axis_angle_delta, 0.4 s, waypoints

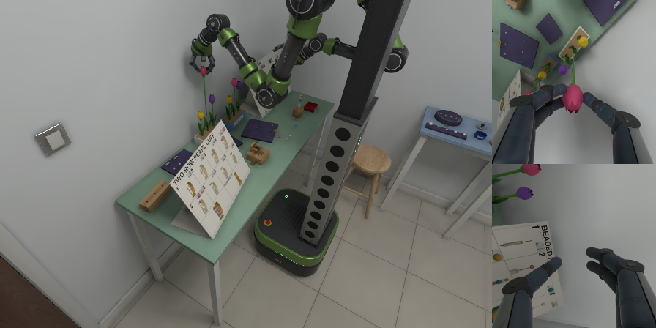R 381 -213 384, 98 2 -18, 18 0 98, 36, tips 0 -27 145, 12 26 147, -12 26 147. L 555 189 403, 18 -18 -97, 78 63 3, 22, tips 0 20 145, 12 -18 146, -12 -19 146. Base. Camera -267 1138 983, 38 -62 -68, -84 -54 3

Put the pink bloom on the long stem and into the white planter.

right position: 0.0 0.0 0.0; gripper: 3.6; thumb: 0.0 0.0 0.0; index: 0.0 0.0 0.0; middle: 0.0 0.0 0.0
left position: -0.2 0.0 -6.3; rotation: 0.69 0.72 0.00 1.8; gripper: 0.7; thumb: 0.0 -0.8 -0.3; index: 0.0 0.3 -0.1; middle: 0.0 0.9 -0.3
base: 0.0 0.0 0.0
